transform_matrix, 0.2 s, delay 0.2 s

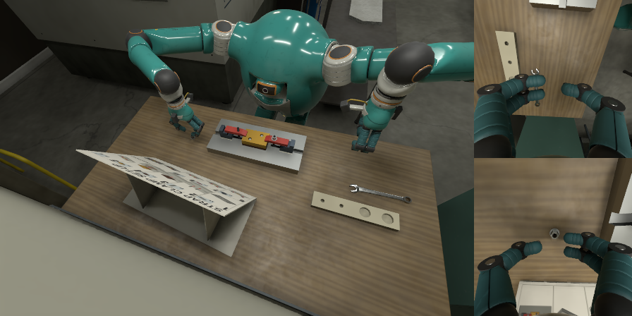R 461 -181 37, -1 0 -100, -20 98 0, 30, tips 0 -24 130, 12 23 131, -12 23 131. L 338 369 161, 1 0 -100, -98 -20 -1, 22, tips 0 20 130, 12 -18 130, -12 -19 130. Base. Camera 793 299 660, -42 -34 -84, -51 86 -9
right matrix: -0.981 -0.196 -0.007 0.461 -0.196 0.981 -0.001 -0.181 0.007 0.001 -1.000 0.037; gripper: 0.030; thumb: 0.000 -0.024 0.130; index: 0.012 0.023 0.131; middle: -0.012 0.023 0.131
left matrix: 0.205 -0.979 0.006 0.338 -0.979 -0.205 0.000 0.369 0.001 -0.005 -1.000 0.161; gripper: 0.022; thumb: 0.000 0.020 0.130; index: 0.012 -0.018 0.130; middle: -0.012 -0.019 0.130
base: 0.000 0.000 0.000

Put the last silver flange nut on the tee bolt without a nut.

right matrix: -0.907 -0.421 -0.006 0.462 -0.421 0.907 0.003 -0.181 0.004 0.006 -1.000 0.022
left thumb: 0.000 0.020 0.129
